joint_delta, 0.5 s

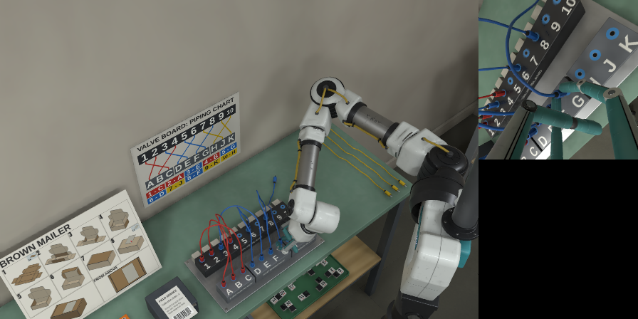R joints 94 33 -114 129 -127 88 129, 426 -127 87, 44 -20 -87, -78 41 -48, 38, tips 0 54 154, 11 2 199, -10 3 201. Torso joints 398. Base. Camera 201 843 1565, 23 -63 -74, -94 -33 -2

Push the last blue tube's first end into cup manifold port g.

R474495482542395532573485t500500500i492499498m508499498
